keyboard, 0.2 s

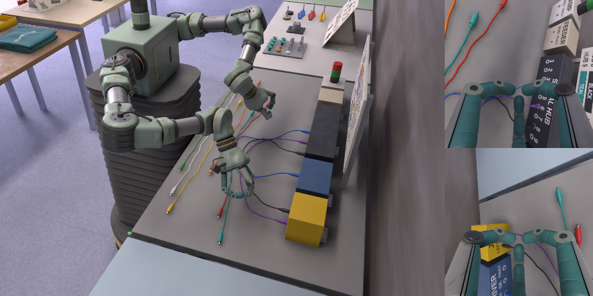R 77 779 751, 36 76 -55, -37 65 66, 13, tips 0 -14 132, 12 7 132, -13 8 132. L 188 779 1212, 56 75 35, 60 -65 46, 13, tips 0 14 132, 13 -8 132, -13 -7 132. Base. Camera 896, 0 62 78, 100 -1 0

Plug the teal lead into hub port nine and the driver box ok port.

R> a20 f7 s5 i1 e7 j1 L> a13 f6 w29 q8 j1
